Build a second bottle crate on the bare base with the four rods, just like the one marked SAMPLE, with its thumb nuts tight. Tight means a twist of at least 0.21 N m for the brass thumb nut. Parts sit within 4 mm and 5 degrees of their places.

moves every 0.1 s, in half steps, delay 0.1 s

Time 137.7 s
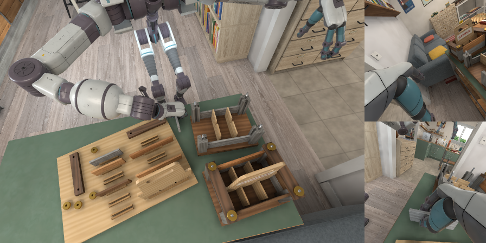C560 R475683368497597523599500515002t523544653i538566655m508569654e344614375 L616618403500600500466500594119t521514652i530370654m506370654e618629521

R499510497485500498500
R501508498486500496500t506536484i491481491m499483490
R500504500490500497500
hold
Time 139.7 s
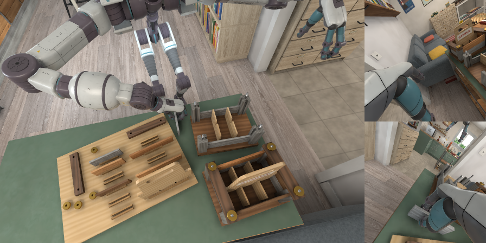C560 R475685367500600499599500515003t526544654i536566655m510567653e340610377 L616618403500600500466500594119t521514652i530370654m506370654e618629520

R500446500
R503418499
R504404498e499460502
R505390496e502452501
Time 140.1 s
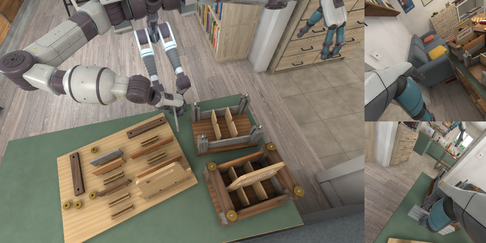C560 R475672367501600499599500515003t526544654i537566655m510567653e339607377 L616618403500600500466500594119t521514652i530370654m506370654e618629520

R508380493e506448501 Le500498504
R510378494e510450499
R513376494e515448497
R518382489502502501500i492480491m497484491e525454493
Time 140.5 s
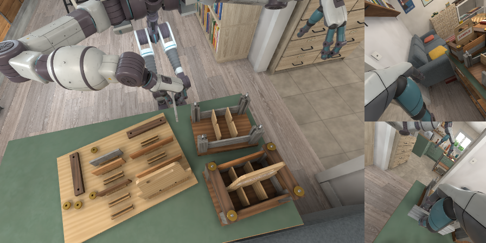C560 R477646366501600498599500515003t526544654i537566655m510567653e339596378 L616618403500600500466500594119t521514652i530370654m506370654e618629520

R530382480e537450489
R548400470503502499500e555452481
R566416457501502498500i499479491m497488493
R576460452500504500500
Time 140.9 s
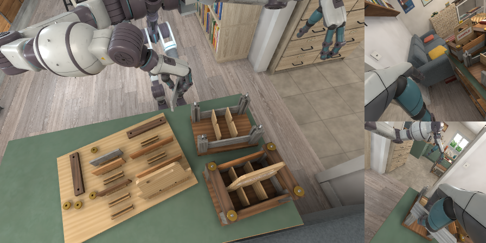C560 R485622361501600500599499514000t531545654i528568656m510562651e347586375 L616618403500600500466500594119t521514652i530370654m506370654e618629520

R575510454500504500500t499535484m499492496
R559548462t497535484i500477490e552516477
R537568475498502499500e530524485
R520572486t496534484e512526491
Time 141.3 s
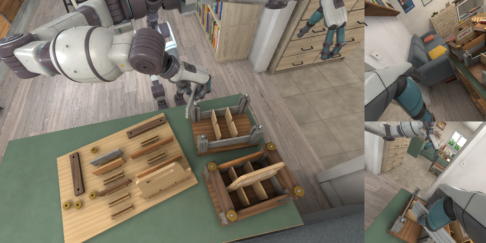C560 R499625352501600500599499512000t532546653i529569656m509562651e363584369 L616618403500600500466500594119t521514652i530370654m506370654e618629521

R512568491e506526494
R507558495t494534485e500524496
R506548497e498524496
R504526498t493534485i500476490m498493497e498512499 Le500496500
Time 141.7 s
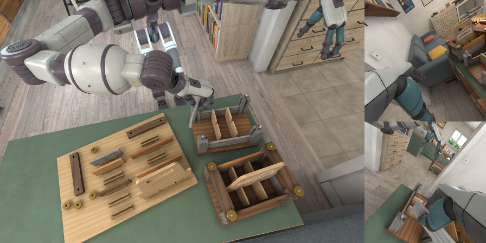C560 R502639350501600500599499511000t532546653i528570656m509562651e365590367 L616618403500600500466500594119t521514652i530370654m506370654e618629520

hold
Rt492534484i502475489m499494497
hold
Rt491533485i503474489
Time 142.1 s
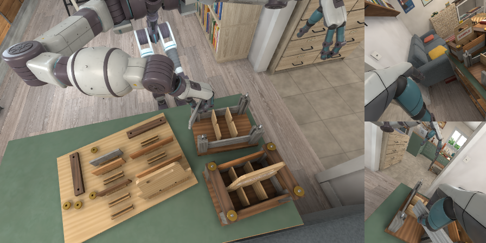C560 R502641350501600499599499511000t531547653i527570656m508562651e365591367 L616618403500600500466500594119t521514652i530370654m506370654e618629521

Rt490533485i499476490
Ri497478491m499490495
R500500500
Rt493533485i503474489
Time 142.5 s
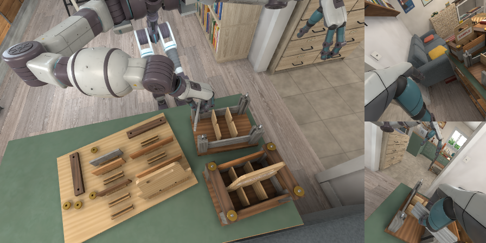C560 R502641350501600499599499511001t527547653i527570656m508565653e365591367 L616618403500600500466500594119t521514652i530370654m506370654e618629521

Ri501475489
Ri499476490m499487493
hold
R497500501503490495500i503475489
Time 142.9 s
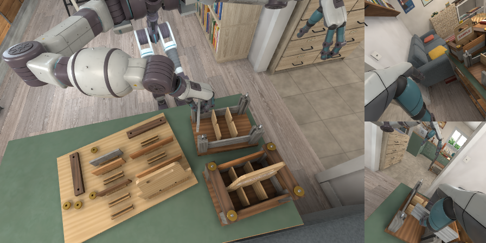C560 R502641350501600499599499511001t523546653i525569655m508566653e366591367 L616618403500600500466500594119t521514652i530370654m506370654e618629521

R492498502510468487500
R491498499510466487500
R496500500507482492500i497484493
Ri496490496m498482491
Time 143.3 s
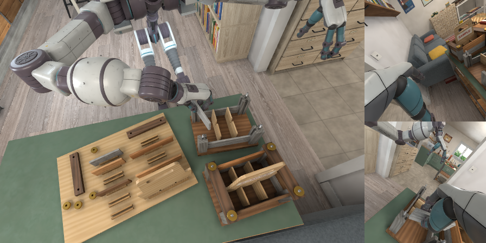C560 R501641350508600505595491529001t515545653i535563654m510570655e365598366 L616618403500600500466500594119t521514652i530370654m506370654e618629521

Rt509535485m497480489
hold
Rt512534486i497489495
R499500497499500502500t513532487i497486494m505484492
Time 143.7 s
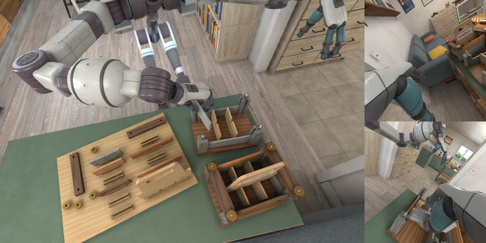C560 R501640351508599506595490529002t512546652i534567655m501570655e365600366 L616618403500600500466500594119t521514652i530370654m506370654e618629521

R501500498498504503500t513529489i497486494m506487493
R502500501497508505500t512527490i496488495m505486493
R502500501494510506500t510525491i496489496m501484492e501472503
R502500501494512506500t510524492
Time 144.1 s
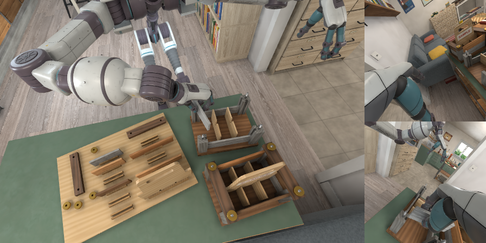C560 R501641351506600504596493526002t517546653i535567655m508571655e365598366 L616618403500600500466500594119t521514652i530370654m506370654e618629521

R502498501496514507500t509523492
R502500501496512507500t509523492
R503500499497508505500t509523492
R500502500498504503500
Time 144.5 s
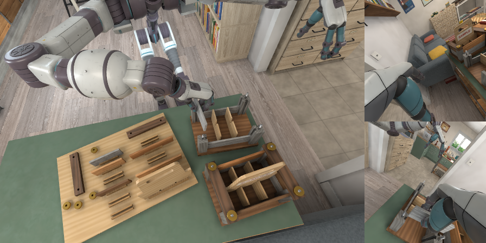C560 R501641351501600501599499517003t519545653i535567656m510570655e366592366 L616618403500600500466500594119t521514652i530370654m506370654e618629521

Rt509523492
Rt510523492
hold
hold
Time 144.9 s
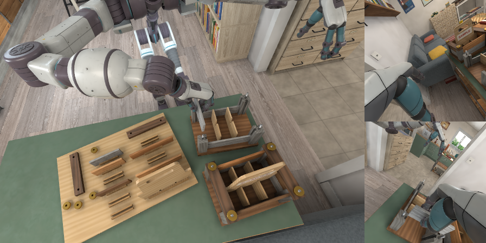C560 R501641351500600500599500516003t521545653i535568656m510569655e366591366 L616618403500600500466500594119t521514652i530370654m506370654e618629521

hold
hold
Rt509523492i496487495m498487493
R499498502
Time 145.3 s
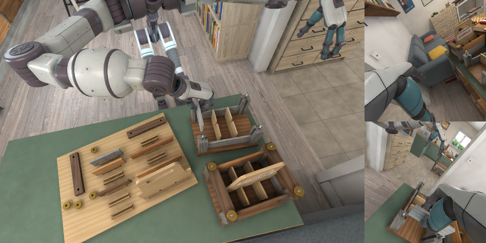C560 R501641351500600500599500516003t522544654i536568656m510568654e366591366 L616618403500600500466500594119t521514652i530370654m506370654e618629521

hold
hold
R500500500499502502500m498491495
R501500498500500500500
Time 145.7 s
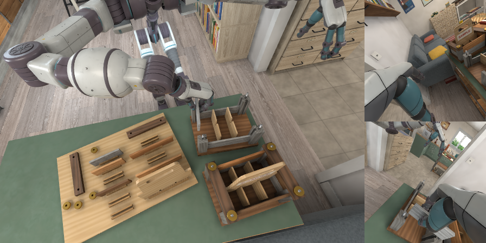C560 R501641351500600500599500516003t527544654i535568656m509565653e366591367 L616618403500600500466500594119t521514652i530370654m506370654e618629521

R503502499501496498500
R501506498501492498500
R501508498499490497500
R501510498500488496500t502524492i496486495m500493496
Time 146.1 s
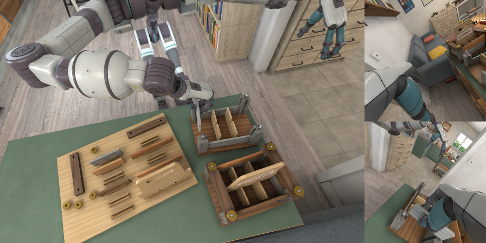C560 R501641350501600500598499519003t527544654i535568656m508565653e367593366 L616618403500600500466500594119t521514652i530370654m506370654e618629521

R501514498501490498500
R501516498501494498500
R503518499501496498500
R500522500e501508498
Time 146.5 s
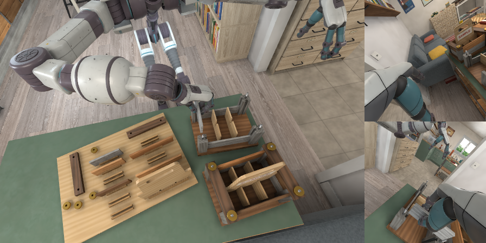C560 R502644350503600501597497525003t527544654i535569656m509566653e367596366 L616618403500600500466500594119t521514652i530370654m506370654e618629521

R500522500e500500500
R500518500e500504500
R500512500
R499512502
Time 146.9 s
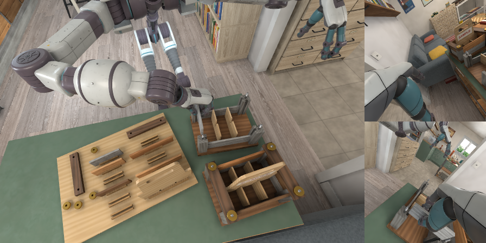C560 R502649350503600501597497526003t527544654i535569656m509566653e367597365 L616618403500600500466500594119t521514652i530370654m506370654e618628521

Rt501523492i496485494
hold
hold
R498500499500498500500
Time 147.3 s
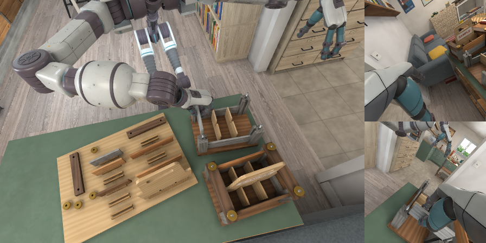C560 R502650350503600501597497526003t527544654i534569656m509566653e367598365 L616618403500600500466500594119t521514652i530370654m506370654e618629521

hold
R498506499502498501500
R500512500
R500514500
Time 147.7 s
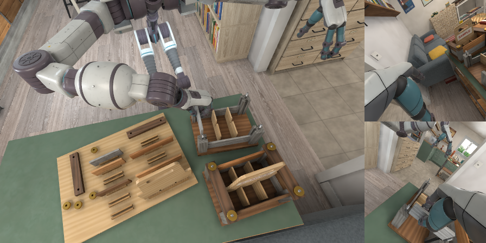C560 R502650350502600502596497527003t527544654i534569656m509566653e367599365 L616618403500600500466500594119t521514652i530370654m506370654e618629521

R500512500
Rt500523491
R500502500
hold
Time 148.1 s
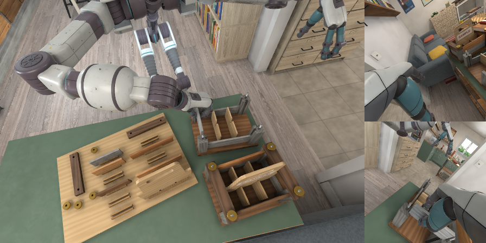C560 R502653350502600502596497527003t526544654i534569656m509566653e367600365 L616618403500600500466500594119t521514652i530370654m506370654e618629521

hold
R499522502
R499544502498500499500
R499558502e498526499
R500562500e498522499
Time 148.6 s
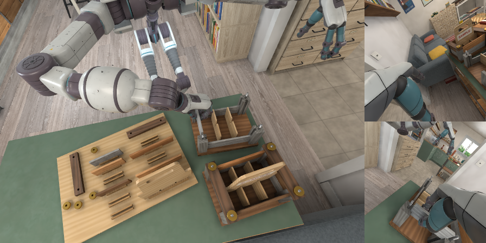C560 R502657350503600501596497527003t526544654i534568656m509566653e367603365 L616618403500600500466500594119t521514652i530370654m506370654e618629521

R500564500e500526500
R500562500e500528500
R500556500e500526500
R499548502e500524500
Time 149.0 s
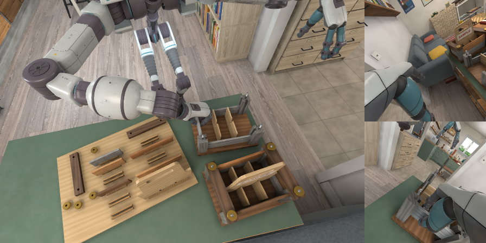C560 R502671350503600501596497527003t526544654i534568656m509566653e367608365 L616618403500600500466500594119t521514652i530370654m506370654e618629521

R500532500e500514500
R500520500t499523492m499494497
R500510500
hold
